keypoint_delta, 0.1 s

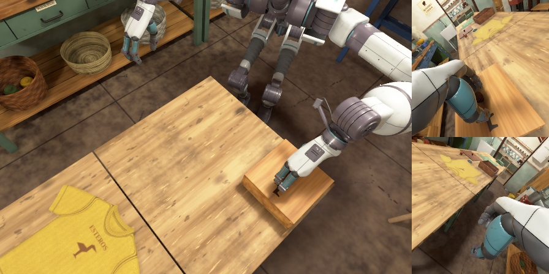R -196 693 747, 0 100 0, -63 0 -78, 60, tips 21 18 153, 30 98 155, 6 98 154. L 288 761 311, -1 100 -1, 76 1 65, 64, tips 21 -16 153, 30 -101 155, 5 -100 154. Camera 855, 3 87 50, 100 -4 0

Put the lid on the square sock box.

R500500500503500503497500496t500499500i500499500m500499500 L500487500505500504495500496t500505501i500495500m500495500
